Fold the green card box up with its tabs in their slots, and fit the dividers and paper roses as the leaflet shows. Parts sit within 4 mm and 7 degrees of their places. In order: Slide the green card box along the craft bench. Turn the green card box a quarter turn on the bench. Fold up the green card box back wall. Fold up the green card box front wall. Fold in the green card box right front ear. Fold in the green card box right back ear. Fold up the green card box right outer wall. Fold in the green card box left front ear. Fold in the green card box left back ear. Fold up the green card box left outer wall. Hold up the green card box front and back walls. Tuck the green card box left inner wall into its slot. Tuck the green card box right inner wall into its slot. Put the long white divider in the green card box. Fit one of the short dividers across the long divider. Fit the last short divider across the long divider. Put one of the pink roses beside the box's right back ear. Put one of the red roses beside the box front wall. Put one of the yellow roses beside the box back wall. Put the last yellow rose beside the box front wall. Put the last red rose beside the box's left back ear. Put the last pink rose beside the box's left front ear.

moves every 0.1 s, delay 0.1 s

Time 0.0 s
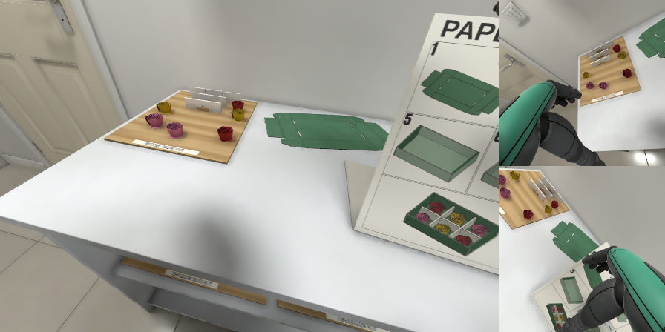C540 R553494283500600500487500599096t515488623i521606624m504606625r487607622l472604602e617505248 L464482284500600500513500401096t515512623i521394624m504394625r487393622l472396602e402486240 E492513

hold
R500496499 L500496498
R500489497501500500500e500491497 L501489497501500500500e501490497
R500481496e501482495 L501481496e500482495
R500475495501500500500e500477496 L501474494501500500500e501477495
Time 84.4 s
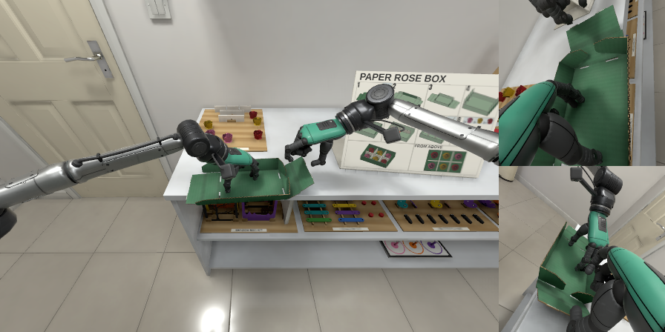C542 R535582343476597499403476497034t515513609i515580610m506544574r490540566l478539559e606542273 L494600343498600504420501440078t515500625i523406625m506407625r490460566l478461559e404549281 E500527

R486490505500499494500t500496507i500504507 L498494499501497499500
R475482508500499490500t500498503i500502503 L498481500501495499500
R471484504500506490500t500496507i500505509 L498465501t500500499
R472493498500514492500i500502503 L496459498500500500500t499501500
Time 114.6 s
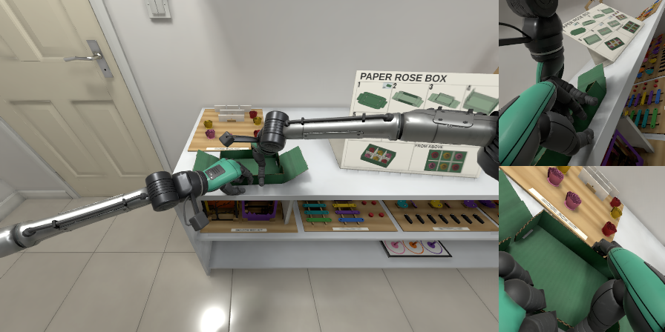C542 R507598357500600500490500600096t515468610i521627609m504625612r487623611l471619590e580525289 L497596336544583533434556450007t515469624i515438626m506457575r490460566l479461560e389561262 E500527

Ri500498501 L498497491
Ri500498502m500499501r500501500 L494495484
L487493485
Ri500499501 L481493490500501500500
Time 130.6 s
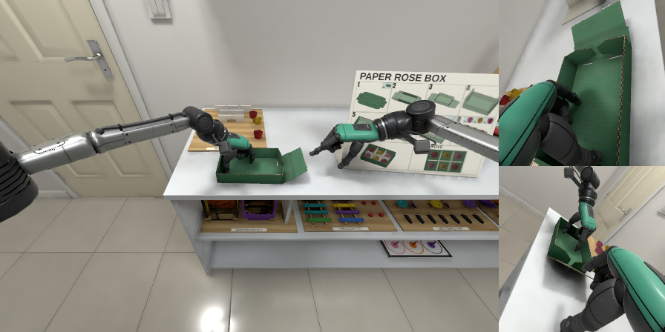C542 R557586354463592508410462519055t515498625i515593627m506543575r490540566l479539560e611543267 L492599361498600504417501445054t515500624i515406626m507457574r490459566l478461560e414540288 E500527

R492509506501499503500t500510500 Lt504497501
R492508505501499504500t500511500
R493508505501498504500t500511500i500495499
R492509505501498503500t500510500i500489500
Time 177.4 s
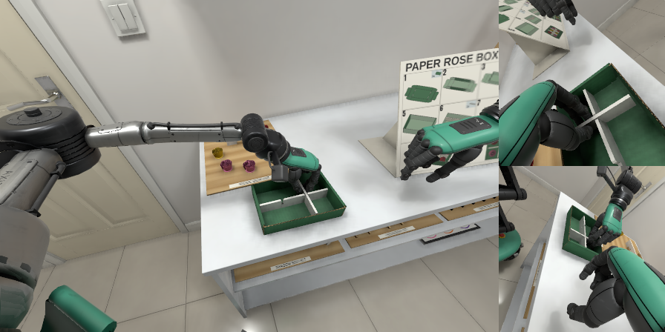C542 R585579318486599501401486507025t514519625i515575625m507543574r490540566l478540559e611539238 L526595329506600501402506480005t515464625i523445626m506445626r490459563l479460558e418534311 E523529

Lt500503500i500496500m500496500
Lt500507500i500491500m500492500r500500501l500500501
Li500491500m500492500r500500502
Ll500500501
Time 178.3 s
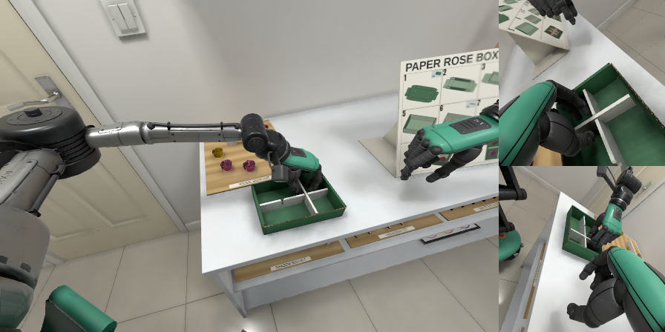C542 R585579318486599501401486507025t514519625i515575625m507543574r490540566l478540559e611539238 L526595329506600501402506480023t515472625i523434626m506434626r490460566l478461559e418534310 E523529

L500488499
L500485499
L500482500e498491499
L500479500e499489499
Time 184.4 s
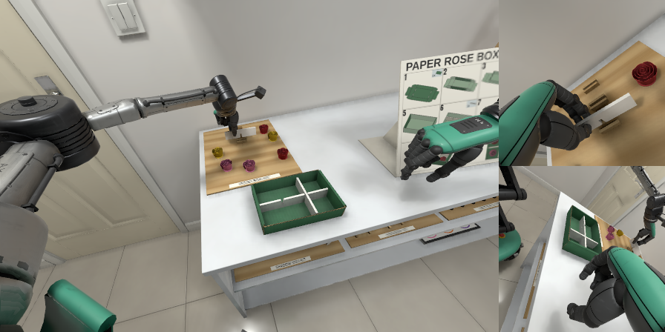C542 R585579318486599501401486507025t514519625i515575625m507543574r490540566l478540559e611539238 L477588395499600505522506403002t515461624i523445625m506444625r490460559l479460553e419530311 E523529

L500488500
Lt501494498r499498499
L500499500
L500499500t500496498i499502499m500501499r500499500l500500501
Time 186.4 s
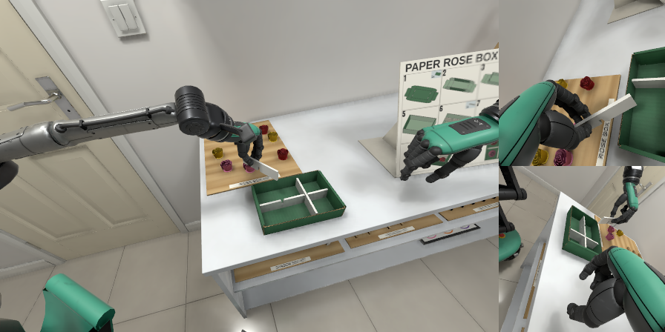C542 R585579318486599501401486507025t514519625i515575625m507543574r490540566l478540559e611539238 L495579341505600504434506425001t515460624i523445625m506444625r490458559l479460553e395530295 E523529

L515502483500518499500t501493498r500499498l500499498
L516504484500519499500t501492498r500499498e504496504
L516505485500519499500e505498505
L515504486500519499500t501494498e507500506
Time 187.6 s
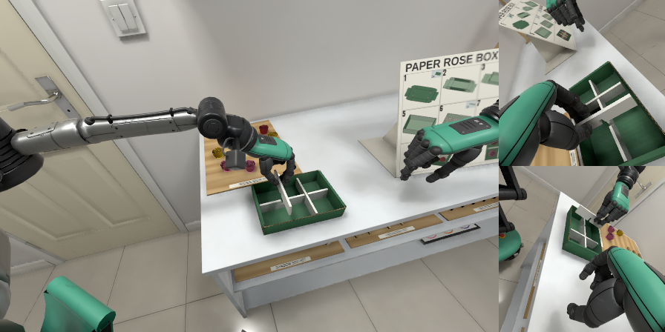C542 R585579318486599501401486507025t514519625i515575625m507543574r490540566l478540559e611539238 L510583326508600500403508477003t516461624i524445625m506444625r490458560l479460554e401530301 E523529

L501504500501499500500
L502508500502498500500
L502509499
L501507499
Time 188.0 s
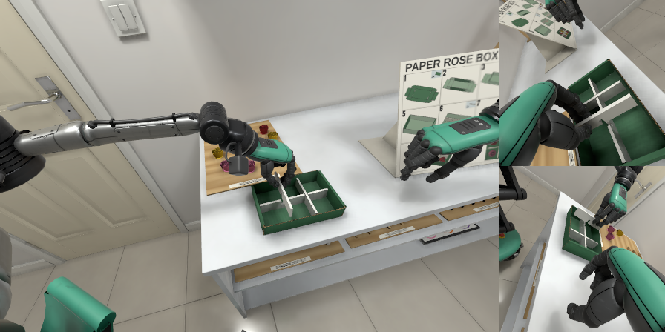C542 R585579318486599501401486507025t514519625i515575625m507543574r490540566l478540559e611539238 L510585326508600502403508475003t516461624i524445625m506444625r490458560l479460554e401531301 E523529

L500509500
L499512500
L499512500
L499511500
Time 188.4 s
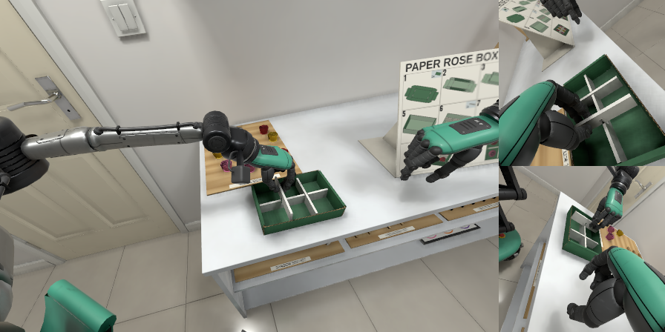C542 R585579318486599501401486507025t514519625i515575625m507543574r490540566l478540559e611539238 L510590326508600502403508475003t516461624i524445625m506444625r490458560l479460554e401532301 E523529

L500511500
L500510500
L500507500
L500506500
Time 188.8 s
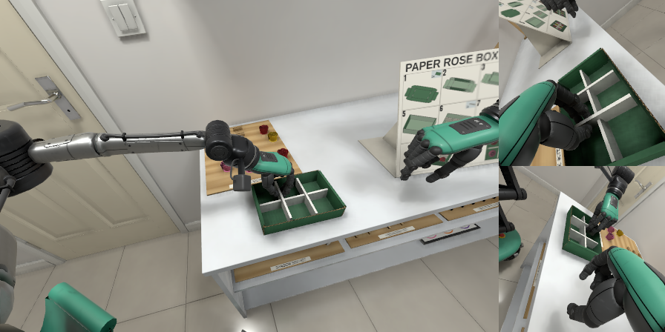C542 R585579318486599501401486507025t514519625i515575625m507543574r490540566l478540559e611539238 L510594326508600502403508475003t516461624i524445625m506444625r490458560l479460554e402534301 E523529

L500504499
L500502499
hold
Lt500497499
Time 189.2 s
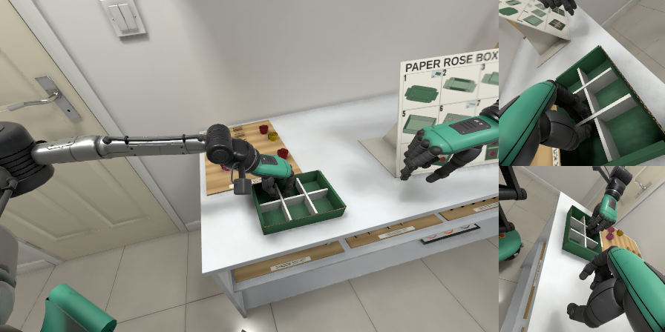C542 R585579318486599501401486507025t514519625i515575625m507543574r490540566l478540559e611539238 L510596326508600502403508475003t516461624i524445625m506444625r490458560l479460554e402534301 E523529

Lt500499500i500501500m500501500
Lt500501500i500499500m500499500
Lt500501500i500498500m500498500
Lt500502500i500498500m500497500
Lt500503500i500497500m500497500
Lt500507500i500494500m500494500r500500502l500500502
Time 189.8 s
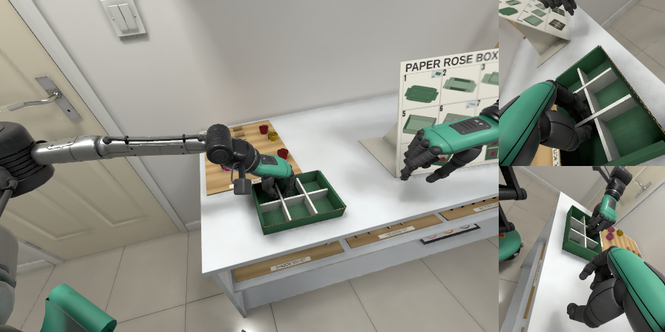C542 R585579318486599501401486507025t514519625i515575625m507543574r490540566l478540559e611539238 L510596326508600502403508475006t515463624i524443625m506442625r490458560l479460554e402534301 E523529

Lt500508500i500492500m500493500r500502503
Lr500502503
Lr500501503l500500502
hold
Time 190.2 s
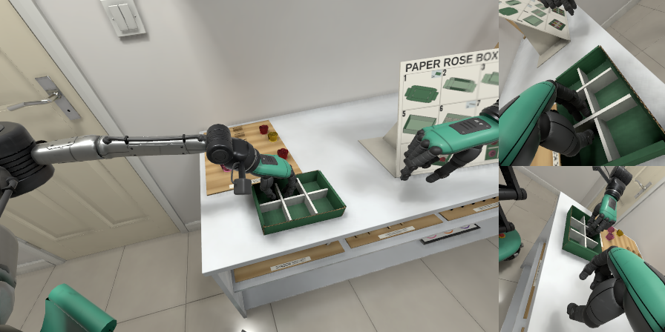C542 R585579318486599501401486507025t514519625i515575625m507543574r490540566l478540559e611539238 L510596326508600502403508475021t515471624i524435625m506435625r490460562l479460556e402534301 E523529

Lt500501500r500500502l500500502
L500499500r500500502
L500494500
L499487500l500501501e499493499
L499484500
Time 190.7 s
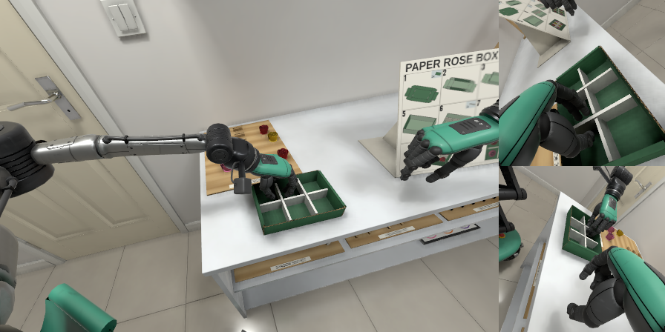C542 R585579318486599501401486507025t514519625i515575625m507543574r490540566l478540559e611539238 L510595326508600502403508475023t515472624i524434625m506434625r490460566l478460558e402534301 E523529

L500482499
L500479499
L500478500
L500485500
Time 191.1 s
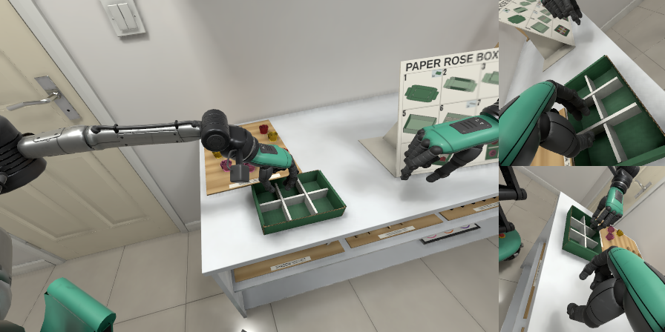C542 R585579318486599501401486507025t514519625i515575625m507543574r490540566l478540559e611539238 L510587326508600502403508475024t515472624i524434625m506434625r490460566l478461559e401531301 E523529

L500494500
hold
hold
Lt500501501i500498501m500501500
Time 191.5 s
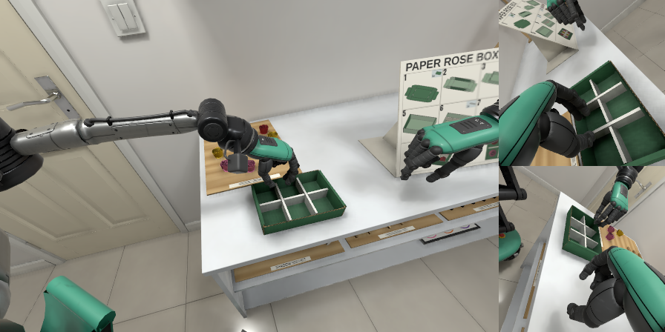C542 R585579318486599501401486507025t514519625i515575625m507543574r490540566l478540559e611539238 L510583326508600502403508475024t515472624i524434625m506434625r490460566l478461559e401530300 E523529

Lt500509502i499488503m499508494
Lt499523502i497474502m499521476
Lt500532499i494469498m500522459
Lt500530497i495474496m501511464
Li495485496m501501477
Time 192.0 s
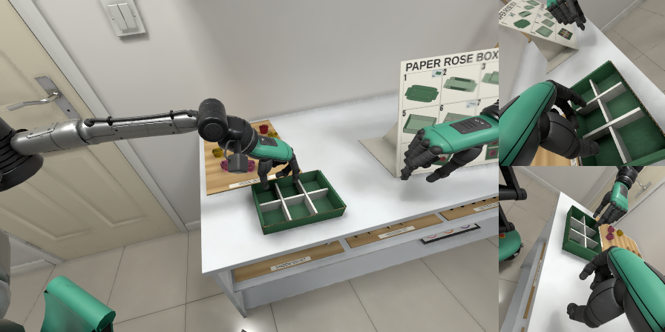C542 R585579318486599501401486507025t514519625i515575625m507543574r490540566l478540559e611539238 L510583326508600502403508475047t514494626i521409628m505455600r490460566l478461559e401530300 E523529

Li497494498m500500490
Lm500500494
hold
hold
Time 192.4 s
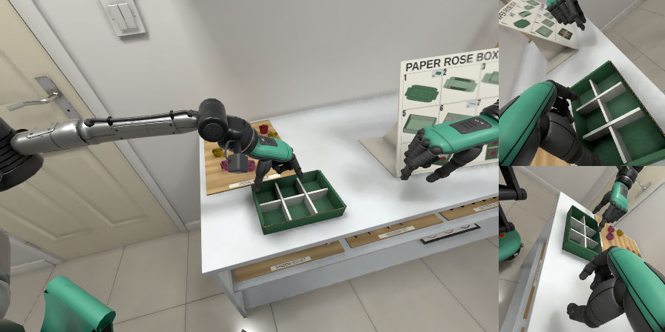C542 R585579318486599501401486507025t514519625i515575625m507543574r490540566l478540559e611539238 L510583326508600502403508475071t515512623i516396624m506457576r490460566l478461559e401530300 E523529

hold
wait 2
L493500510500493501500t500497501i499502500
L487501521499486501500t500493502i499503501
L485501525499484501500i499504501
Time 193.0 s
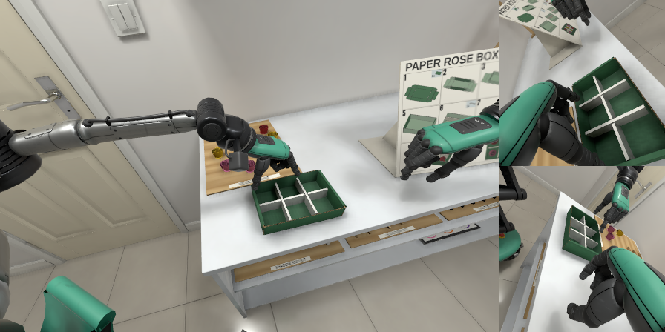C542 R585579318486599501401486507025t514519625i515575625m507543574r490540566l478540559e611539238 L509583327507600502404507471070t515511623i515398625m506456574r490460566l478461559e400530300 E523529

L484500525499483502500t500491502i500505501m500500499r500500499l501500500
L484500525499483502500t500499500i500499500m501500500r500500501
L484500524499484501500t500495499i500503499m500500501r500500501
L484500523499484502500t500494500i500506500m500500501e499496499
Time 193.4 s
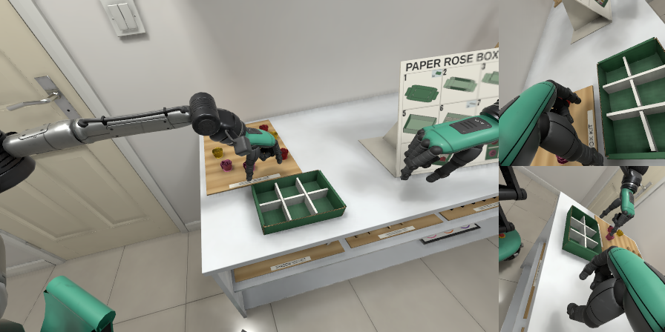C542 R585579318486599501401486507025t514519625i515575625m507543574r490540566l478540559e611539238 L502584339504600502415505448058t515503625i515403626m506456574r490460566l479461559e399531299 E523529

L484500524499483502500t500493501i500508501m500500498r500499498l500500499
L484500524499483502500t500501500i500499500m500500499r500500499l500500501
L485499524499484501500t500497499i500503499l500500501
L486499522500485501500t500494499i500507499m500500501r500500501
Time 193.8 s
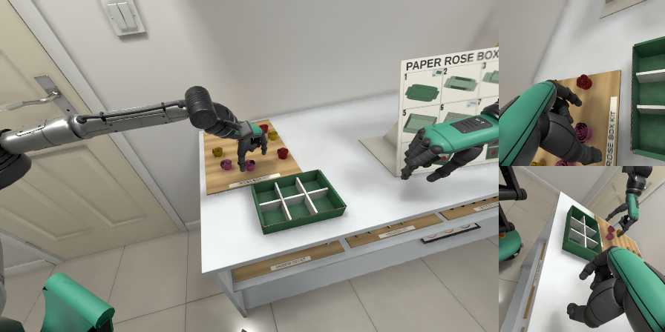C542 R585579318486599501401486507025t514519625i515575625m507543574r490540566l478540559e611539238 L494584350502600500433501426052t515498625i515408626m506456573r490460565l479461559e398529298 E523529

L487499519500487502500t500492499i500509499
L493499511500492501500t500494500i500506500r499500500l500500499
L498499504t501482499i502517499m500500497r500500497l500500497
Lt500498500i500501500m500500501r499500500l500501500
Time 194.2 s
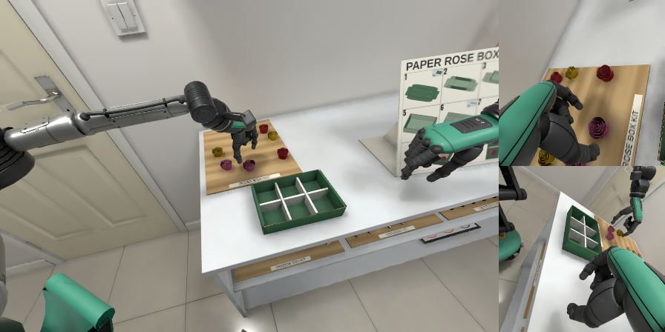C542 R585579318486599501401486507025t514519625i515575625m507543574r490540566l478540559e611539238 L490584357501600499445500417039t515491624i515417625m506456574r490460566l479461560e399529299 E523529

Lm500500501r500500501l500500501
L500500499
hold
L500501500
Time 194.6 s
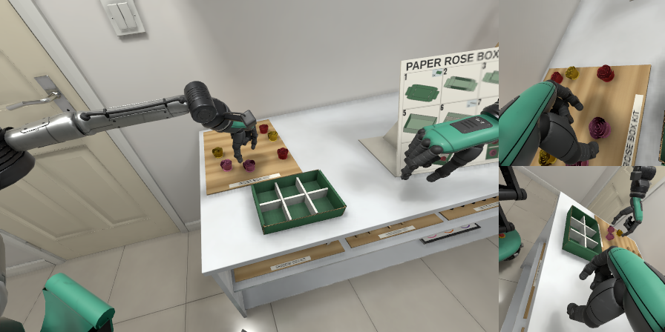C542 R585579318486599501401486507025t514519625i515575625m507543574r490540566l478540559e611539238 L490583357501600500445500417036t515488624i515418625m506456574r490460566l478461560e399529299 E523529

L501508500
L502516500
L501518500
L500517500
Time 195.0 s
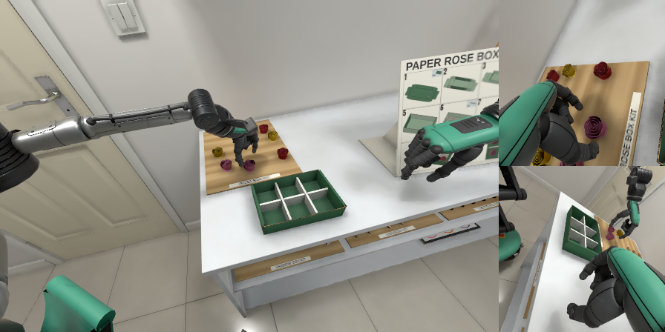C542 R585579318486599501401486507025t514519625i515575625m507543574r490540566l478540559e611539238 L490588357500600500445500417037t515489624i515418625m506456574r490460566l478461560e400530300 E523529

L500515499
L500512499e503500502
L500507499
hold
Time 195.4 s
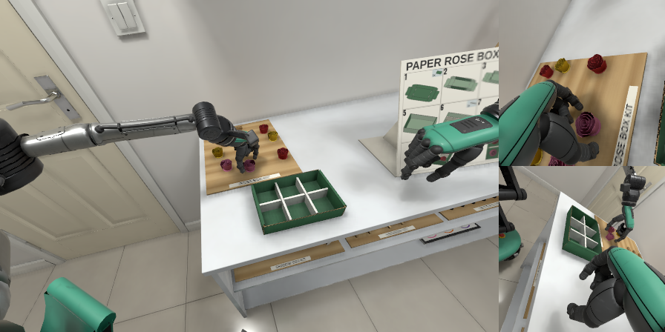C542 R585579318486599501401486507025t514519625i515575625m507543574r490540566l478540559e611539238 L490594357500600500445500417037t515489624i515418625m506456574r490460566l478461560e400532300 E523529

hold
Lt500497500i500503500
Lt500495500i500505500
Lt500495500i500505500
Lt500496500i500505500
Lt500496500i500505500
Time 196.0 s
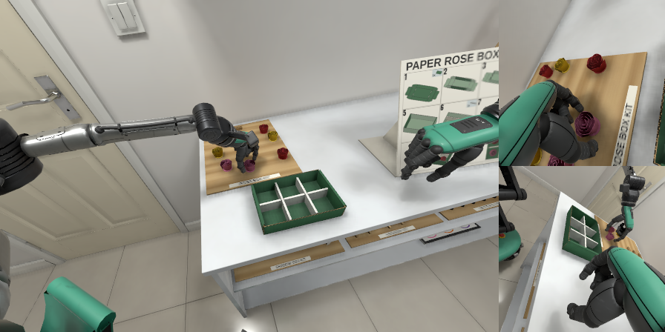C542 R585579318486599501401486507025t514519625i515575625m507543574r490540566l478540559e611539238 L490595357500600500445500417031t515485624i515422625m506456574r490460566l478461560e400532300 E523529

Lt500496500i500505500
Lt500496500i500505500
Lt500496500i500505500
Lt500499500i500501500
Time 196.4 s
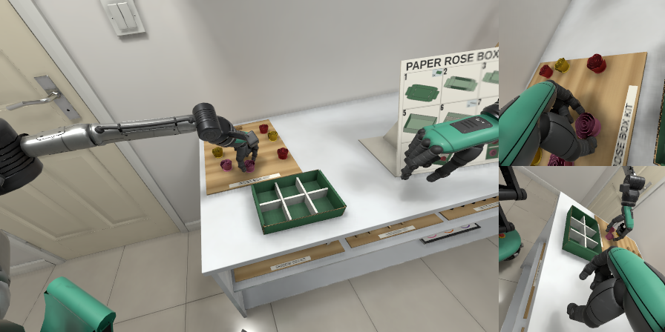C542 R585579318486599501401486507025t514519625i515575625m507543574r490540566l478540559e611539238 L490594357500600500445500417023t515480625i515428626m506456574r490460566l478461560e400532300 E523529

Lt500495499i500504499m500500499r500500499l501500499
L500499500t500491498i501509498m500500497r500500497l501500497
L500494500t501489498i502511498
L500488500m500500497r500500497l501500497
L500485499t501489498i501512498m500500497r500500497l501500498
L499484499m500500497l500500498
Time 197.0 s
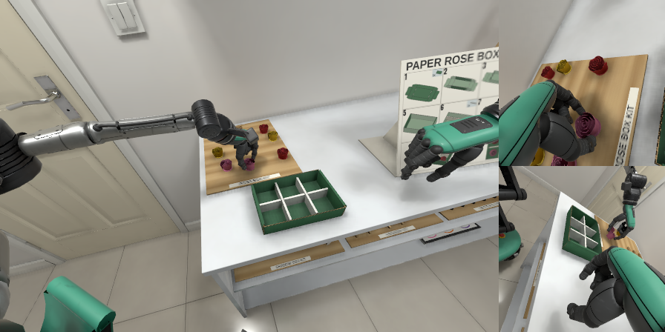C542 R585579318486599501401486507025t514519625i515575625m507543574r490540566l478540559e611539238 L490593357500600500445500417021t515479624i516429625m506456572r490460563l479461557e400531300 E523529

L499481500m500500497r500500497l500500498
L500480500
L500487500m500500497r500499497l500499498
L500495500
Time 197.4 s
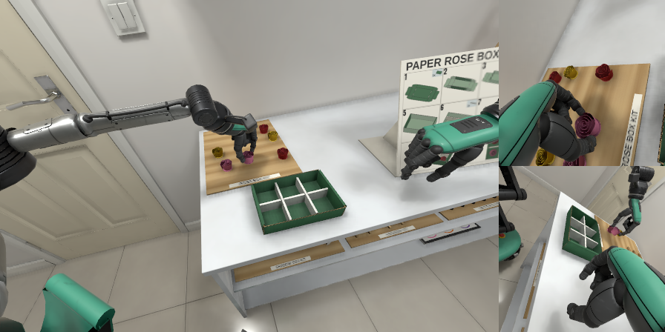C542 R585579318486599501401486507025t514519625i515575625m507543574r490540566l478540559e611539238 L490584357500600500445500417021t515479624i515429625m507456567r490460560l479460554e399529299 E523529

Lm500500497r500499498l500499498
hold
L501499497
L510498486m500499499r500499499l500499499
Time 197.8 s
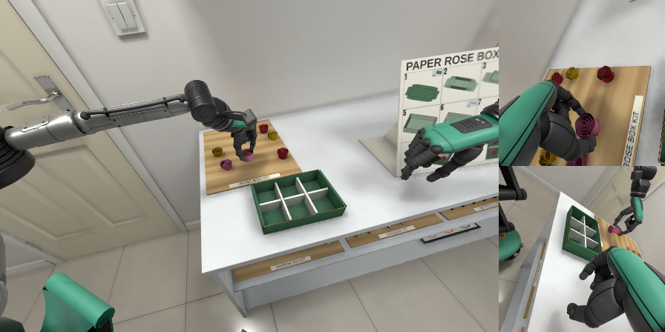C542 R585579318486599501401486507025t514519625i515575625m507543574r490540566l478540559e611539238 L490583357500600500445500417021t515479624i515429625m507456564r490459557l478459552e399529299 E523529

L520496473501500500500
L526494465e508493506
L528492462501500499500r499498499
L529492461501500499500
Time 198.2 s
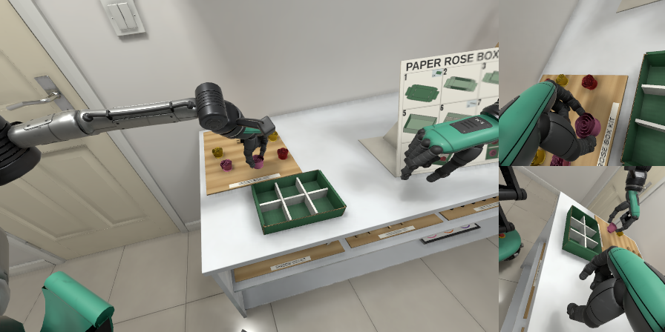C542 R585579318486599501401486507025t514519625i515575625m507543574r490540566l478540559e611539238 L499581345501600501445501417022t515479624i515429625m507455563r490458556l478458551e402528301 E523529

L530495463501500499500
L535500473502500499500
L541504484e537495520
L544508496501501499500e543496519
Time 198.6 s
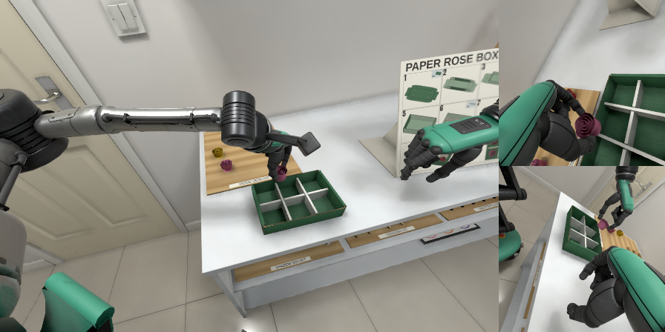C542 R585579318486599501401486507025t514519625i515575625m507543574r490540566l478540559e612539238 L514580332502600504445504417022t515479624i515429625m507455563r490457556l478458551e411526307 E523529

L543509503e542500516
L536508503501500499500e535500511
L526506502502500498500
L514502501
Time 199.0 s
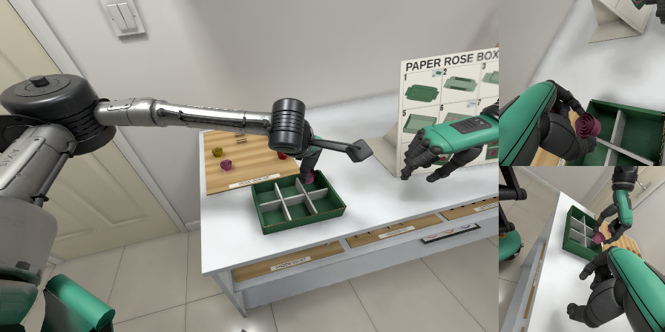C542 R585579318486599501401486507025t514519625i515575625m507543574r490540566l478540559e611539238 L531584332503600505445506417022t515479624i515429625m507455563r490457556l478458551e429525313 E523529

hold
hold
hold
hold
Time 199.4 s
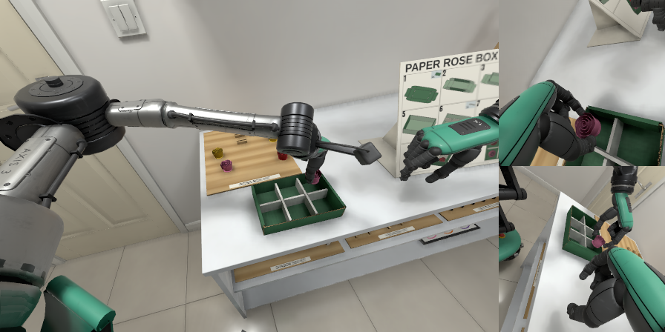C542 R585580318486599501401486507025t514519625i515575625m507543574r490540566l478540559e611539238 L533585332504600506445507417022t515479624i515429625m507455563r490457556l478458551e432526314 E523529

hold
L500505499
L500511499500499500500
L500514500
L500514500
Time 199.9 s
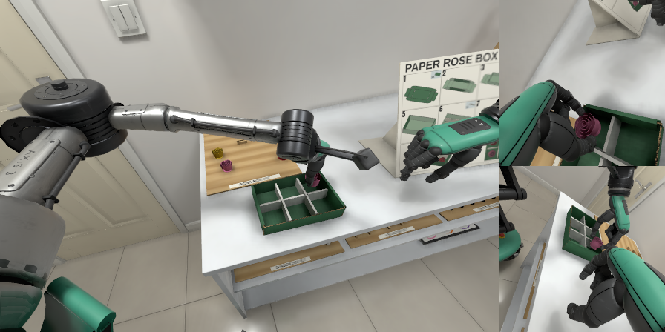C542 R585580318486599501401486507025t514519625i515575625m507543574r490540566l478540559e611539238 L533588332504600506445507417022t515479624i515429625m507455563r490457556l478458551e432527315 E523529

L500514500
L499512500
L499509500
L500506500
